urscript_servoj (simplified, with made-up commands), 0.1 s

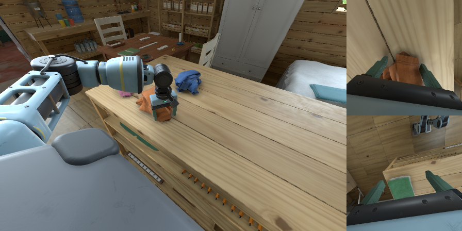R joints 35 116 25 120 -51 102 -141, 324 -379 1147, 0 0 -100, 0 100 0, 110. L joints 116 60 -97 98 87 -80 97, 516 357 841, 0 0 -100, -85 53 0, 85. Torso joints 384. Base. Head 38 45. Camera 187 50 1289, 56 43 -71, 61 -79 0
right: servoj([0.6139, 2.0194, 0.4446, 2.0927, -0.8892, 1.7804, -2.4672])
right: rq_move(0)
left: servoj([2.0201, 1.0439, -1.6977, 1.7181, 1.5173, -1.4014, 1.6963])
left: rq_move(57)
set_torso([0.384])
set_base([0.000, 0.000, 0.0000])
set_head([0.6616, 0.7857])

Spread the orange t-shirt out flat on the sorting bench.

left: servoj([2.0144, 1.0451, -1.6988, 1.7175, 1.5141, -1.3963, 1.6948])
set_head([0.6596, 0.7856])
